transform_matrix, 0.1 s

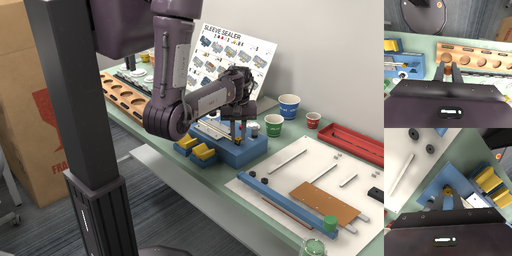R 330 -157 83, 0 0 -100, -70 71 0, 21. L 248 295 230, 0 0 -100, 5 100 0, 17. Base. Camera -479 -870 779, 56 65 -52, 73 -68 -6
right matrix: -0.713 -0.701 0.004 0.330 -0.701 0.713 -0.002 -0.157 -0.001 -0.005 -1.000 0.083; gripper: 0.021
left matrix: -0.999 0.054 -0.004 0.248 0.054 0.999 -0.005 0.295 0.003 -0.005 -1.000 0.230; gripper: 0.017
base: 0.000 0.000 0.000

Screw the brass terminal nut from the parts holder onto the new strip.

right matrix: -0.713 -0.701 0.004 0.330 -0.701 0.713 -0.003 -0.156 0.000 -0.005 -1.000 0.083; gripper: 0.036
left gripper: 0.000
